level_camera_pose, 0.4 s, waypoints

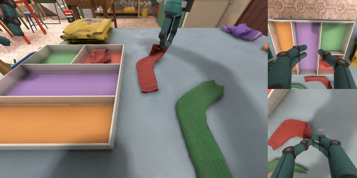R 113 161 363, -8 99 -8, 56 12 82, 0, tips 0 -7 143, 12 6 145, -12 6 145. L -273 74 223, 0 100 1, 3 -1 100, 30, tips 0 24 146, 12 -23 147, -12 -22 147. Base. Head 0 49. Camera 212, 0 75 66, 100 0 0
R528540341492599492556512582000t500500500i500500500m500500500 L432518306500600501503499600030t500500500i500500500m500500500 B500500500 E500500

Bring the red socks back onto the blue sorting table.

R532543345488599490569516571001t500503499i500499500m500497499 L432519306500600501503499600030
